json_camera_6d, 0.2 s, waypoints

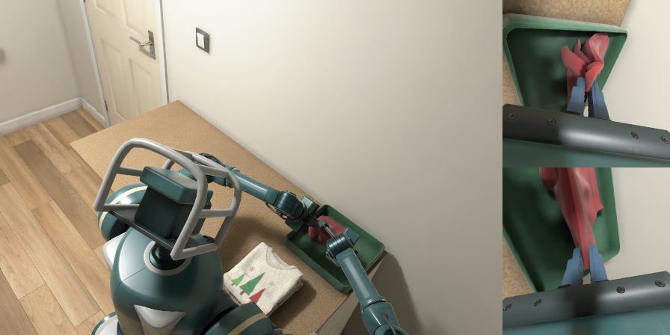R 306 260 1217, 30 21 93, 60 -80 -1, 11. L 215 189 1278, 53 39 75, 60 -80 0, 8. Base. Camera 1097, 9 -73 -67
{"right": {"position": [0.306, 0.260, 1.217], "rotation": [-0.746, -0.558, 0.365, 0.595, -0.803, -0.011], "gripper": 0.011}, "left": {"position": [0.215, 0.189, 1.278], "rotation": [-0.605, -0.451, 0.657, 0.597, -0.802, -0.002], "gripper": 0.008}, "base": [0.000, 0.000, 0.000]}

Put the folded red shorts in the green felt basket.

{"right": {"position": [0.315, 0.257, 1.226], "rotation": [-0.741, -0.559, 0.372, 0.595, -0.803, -0.021], "gripper": 0.006}, "left": {"position": [0.223, 0.185, 1.287], "rotation": [-0.602, -0.456, 0.655, 0.590, -0.807, -0.019], "gripper": 0.000}, "base": [0.000, 0.000, 0.000]}
